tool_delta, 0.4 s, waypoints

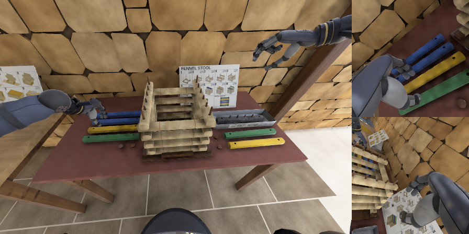R 330 168 463, -40 89 21, -79 -45 41, 43, tips 15 18 124, 24 76 125, 7 76 125, -10 40 66, -21 39 59. L -366 418 396, 0 100 0, 8 0 -100, 41, tips 15 -19 124, 24 -75 126, 6 -75 125, -10 -40 66, -21 -39 60. Base. Head -1 45. Camera 569, 0 71 71, 100 0 0

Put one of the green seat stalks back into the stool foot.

R500500500500500500501t500500500i500500500m500500500r500500500l500500500 L499502627500500502499t500500500i500499500m500500500r500500500l500500499 B500500500
